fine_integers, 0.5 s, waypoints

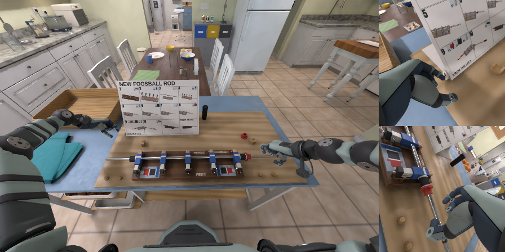R 386 -340 933, -1 0 -100, 86 50 -1, 24, tips 14 14 91, 14 65 92, 5 36 62, -8 34 55. L 568 387 897, -28 -52 -81, -96 23 19, 23, tips 13 -15 105, 13 -64 105, 5 -36 62, -8 -34 56. Base. Camera 133 -1 1411, 68 -2 -74, -2 -100 0
38588,-34026,93270,-15634,-27183,101,2442,1379,1359,9082,1356,6479,9151,526,3643,6213,-843,3366,5538,56787,38660,89693,16302,-19409,3084,2253,1294,-1489,10470,1255,-6364,10533,528,-3641,6234,-801,-3356,5578,0,0,0

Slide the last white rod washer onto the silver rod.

38593,-34011,93263,-15632,-27179,84,2424,1375,1367,9084,1359,6484,9147,527,3614,6244,-843,3366,5548,61166,37789,88130,15388,-21779,4090,2262,1275,-1439,10468,1247,-6324,10529,521,-3681,6201,-812,-3357,5593,2,3,1
